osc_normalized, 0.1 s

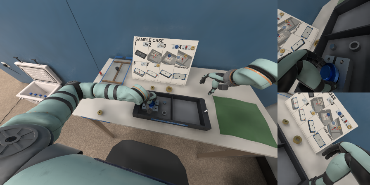R 491 -233 1024, 0 0 -100, 94 33 0, 62, tips 13 2 105, 18 76 105, 4 76 105. L 409 27 896, 0 0 -100, -86 51 0, 44, tips 13 -10 104, 18 -67 105, 4 -66 105. Base. Head 14 49. Camera 114 18 1399, 57 16 -81, 24 -97 -2

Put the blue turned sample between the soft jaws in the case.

[0.000, 0.000, 0.000, 0.000, 0.000, 0.000, -0.54, 0.000, 0.000, 0.000, 0.000, 0.000, 0.000, 0.000, 0.000, 0.000, 0.000, 0.000, -0.006, 0.000, 0.000, 0.000, 0.28, 0.000, 0.000, 0.000, 0.000, 0.000, 0.000, 0.000, 0.000, 0.000, 0.000, 0.000, 0.000, 0.000, 0.000]
